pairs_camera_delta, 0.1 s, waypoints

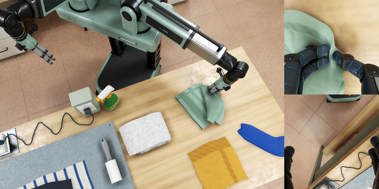R -489 -189 1006, 2 34 94, 91 38 -16, 126, tips 0 -75 146, 12 74 147, -12 74 147. L 393 -17 1176, -17 38 91, 95 -17 25, 5, tips 0 10 142, 12 -12 145, -12 -12 144. Camera 2008, -2 -34 -94

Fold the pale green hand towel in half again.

R: position x=+1 y=+1 z=+0 | L: position x=-4 y=+1 z=+4 rotation rx=+0.2 ry=-0.4 rz=+0.3 grip=-5 thumb thumb_x=+0 thumb_y=-10 thumb_z=-4 index index_x=+0 index_y=+9 index_z=-4 middle middle_x=+0 middle_y=+8 middle_z=-3
